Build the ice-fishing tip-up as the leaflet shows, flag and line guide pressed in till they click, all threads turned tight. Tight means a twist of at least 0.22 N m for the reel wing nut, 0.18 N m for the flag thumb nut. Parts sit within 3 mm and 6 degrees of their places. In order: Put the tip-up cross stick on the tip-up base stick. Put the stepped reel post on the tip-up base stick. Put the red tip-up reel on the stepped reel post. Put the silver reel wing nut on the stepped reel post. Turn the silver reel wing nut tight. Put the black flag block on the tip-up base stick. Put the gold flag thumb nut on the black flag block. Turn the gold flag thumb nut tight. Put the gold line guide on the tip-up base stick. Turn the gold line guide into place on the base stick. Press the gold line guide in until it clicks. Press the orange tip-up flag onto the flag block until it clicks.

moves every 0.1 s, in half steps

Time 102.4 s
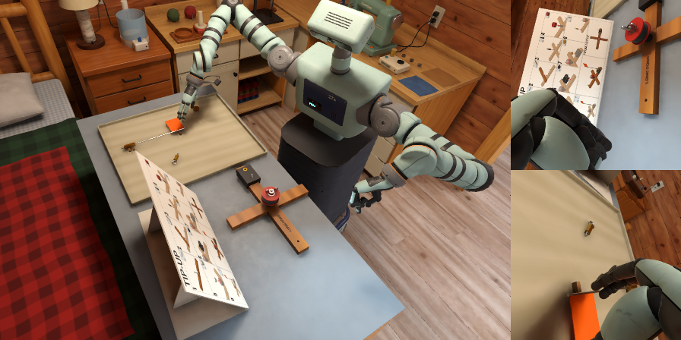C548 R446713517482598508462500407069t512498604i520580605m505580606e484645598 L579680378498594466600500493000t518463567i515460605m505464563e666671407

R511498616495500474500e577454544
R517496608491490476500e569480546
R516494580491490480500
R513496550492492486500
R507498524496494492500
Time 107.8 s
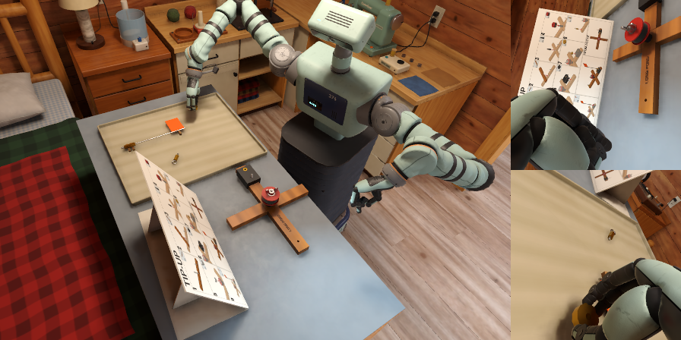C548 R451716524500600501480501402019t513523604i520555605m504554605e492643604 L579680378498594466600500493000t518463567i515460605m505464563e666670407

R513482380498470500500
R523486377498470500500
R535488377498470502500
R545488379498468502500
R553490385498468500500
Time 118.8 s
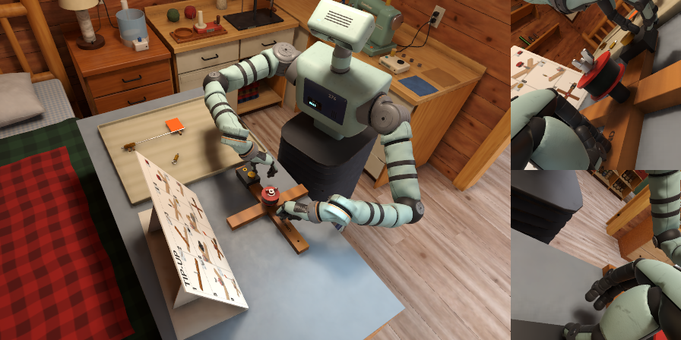C548 R518717440500600501600500500028t520521604i520562605m506562605e475676505 L535724400467594510590534472000t518463567i514459605m505464563e635714406

R491498476t488499500
R480500483t491496500 Li501507497
R476502493498500500500t493493501
R476500501t497491501
R480498509t500492501
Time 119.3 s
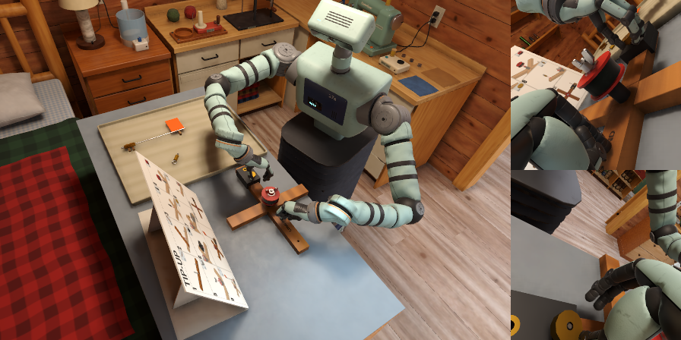C548 R514717437500600500600500501030t506520604i520562605m506562605e476676504 L535724400467594510590534472000t518463567i514460604m505464563e635714406

R488498518t503494501
R495498522t505496501
R503498522t506498501
R512500518t508501501
R520500513t508504500
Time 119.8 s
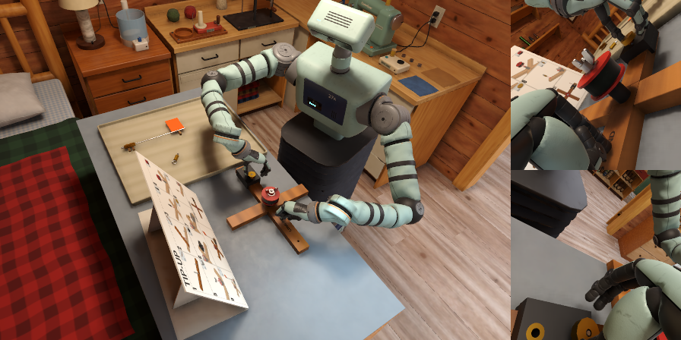C548 R513717442500600499600500501041t509509605i520562605m506562605e473676509 L535724400467594510590534472000t518463567i515460604m505464563e635714406

R524498505t507507500
R526498497t504510499 Li501505498
R522498487t501511499 Li501504498
R519498478t498511499 Li500504498
R511500474t495509499 Li500503498
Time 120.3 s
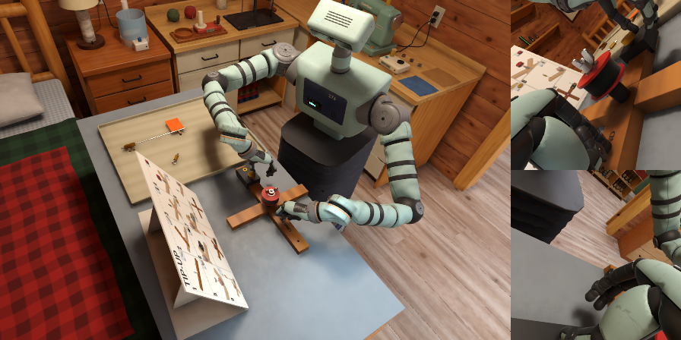C548 R518717441500600500600500500033t522517604i520562605m506562605e474676507 L535724400467594510590534472000t518463567i515460604m505464563e635714406

R499500474
R489500476t491501500 Li500502499
R480500481t490497500 Li500502499
R476502491t491493501
R476502501t494490501 Li500502499
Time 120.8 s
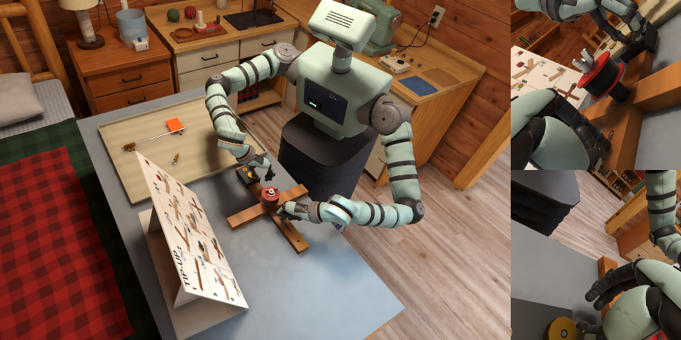C548 R516717436500600500600500501023t511527602i520562605m506562605e477676503 L535724400467594510590534472000t518463567i514459605m505464563e635714406

R478502509t497488502 Li500502499
R482500518t501487502
R489500522t504489502 Li500501499
R501500524t508493502
R511500520t509497501
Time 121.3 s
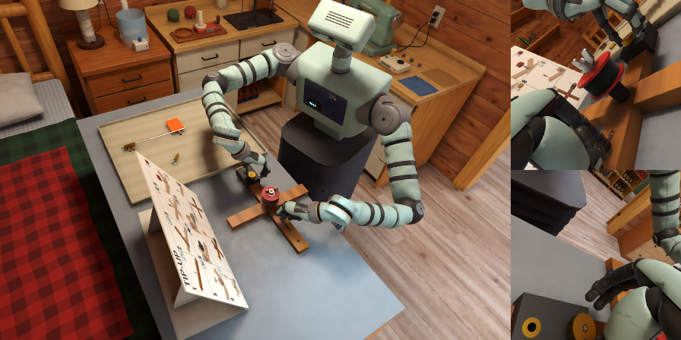C548 R512717441500600500600500501040t506510604i520562605m506562605e474676508 L535724400467594510590534472000t518463567i514459605m505464563e635714406

R518498514t510502501 Li499500499
R522498505t508506500e500494498 Li499499500
R524498497t506509500
R520500489t502511499
R517500480t499512499 Li499498500
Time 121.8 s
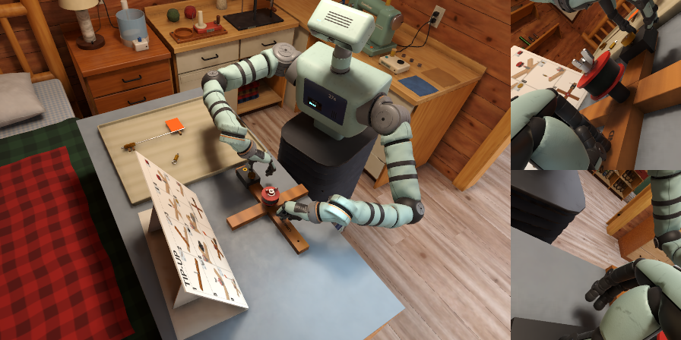C548 R517717442500600500600500500040t520510605i520562605m506562605e474676508 L535724400467594510590534472000t518463567i514459605m505464563e635714406

R509498474t496511499 Li499498500
R499498472t491508499 Li499498500
R487500476t490503500 Li499498500
R478502483t490498500 Li499498500
R474502493t492495501
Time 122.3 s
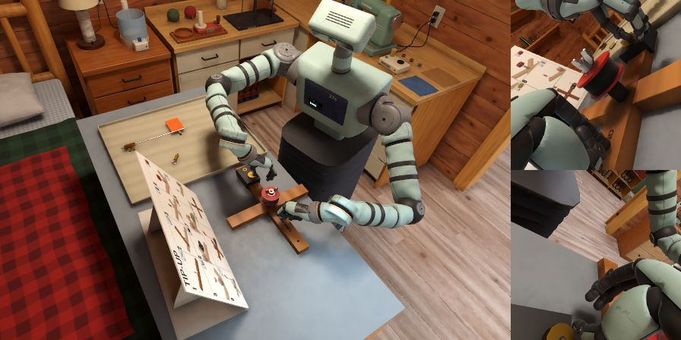C548 R517717437500600500600500501023t514526603i520562605m506562605e477676503 L535724400467594510590534472000t518463567i514457605m505464563e635715406

R474500501t494492501
R478500509t497489502
R482502518t501487502
R482502518t504488502
R480500511t508490502
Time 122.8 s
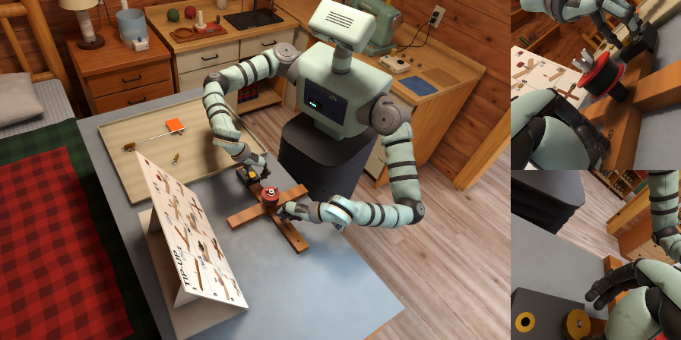C548 R512717439500600500600500501034t505515604i520562605m506562605e475676506 L535724400467594510590534472000t518463567i514458605m505464563e635715406

R482498504t509495501
Rt505501500 Li499498500
Rt502504500
R500500500t500505500 Li499497500
hold
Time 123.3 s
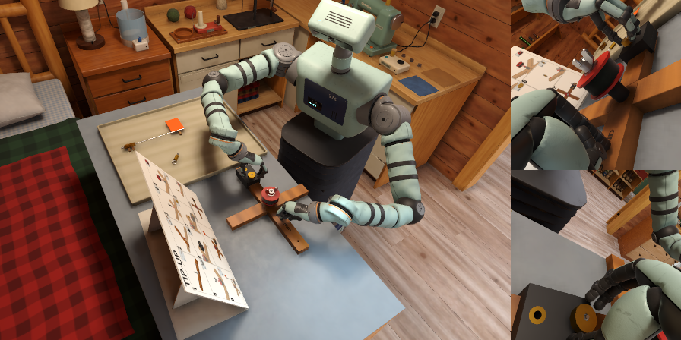C548 R510717439500600500600500501035t513515605i520562605m506562605e474676507 L535724400467594510590534472000t518463567i514458605m505464563e635714406

R502500500
R508502500 Li499497500
R514502504502500500500 Li499497500
R516500514
R518498516
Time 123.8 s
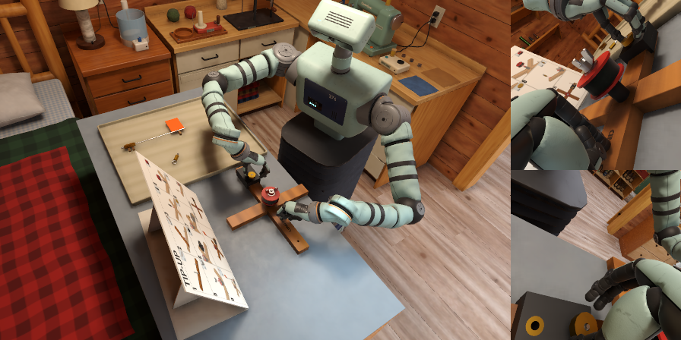C548 R512718441500600500600500501038t511512605i520562605m506562605e474676508 L535724400467594510590534472000t518463567i514458605m505464563e635714406

R520498515t502506499
R524500505t502509499 Li499496500
R524500495t501511499
R522498487t498511499
R515498478t495510498 Li499495501
